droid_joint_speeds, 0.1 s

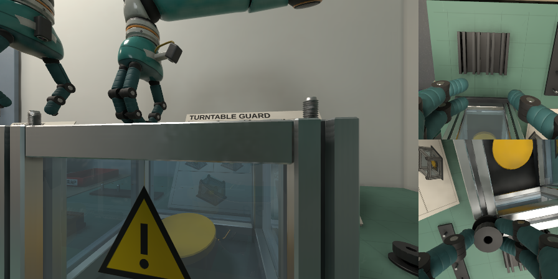R joints 140 39 -93 82 -58 86 105, 483 15 211, 0 0 -100, -81 59 0, 21, tips 0 -22 145, 12 15 146, -12 18 146. L joints 131 69 -84 94 -65 98 25, 497 193 237, -1 0 -100, 88 -48 -1, 43, tips 0 31 145, 12 -30 146, -12 -30 146. Torso joints 420. Base. Head -17 0. Camera 187 -27 175, 96 -30 0, -30 -96 0

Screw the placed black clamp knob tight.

[0.00, 0.00, 0.00, 0.00, 0.00, 0.00, 0.00, 0.95, 0.000, 0.000, 0.000, 0.000, 0.000, 0.000, 0.000, 0.000, 0.000, 0.00, 0.00, 0.00, 0.00, 0.00, 0.00, 0.00, 0.65, 0.000, 0.000, 0.000, 0.000, 0.000, 0.000, 0.000, 0.000, 0.000, 0.000, 0.000, 0.000, 0.00, 0.00, 0.00]
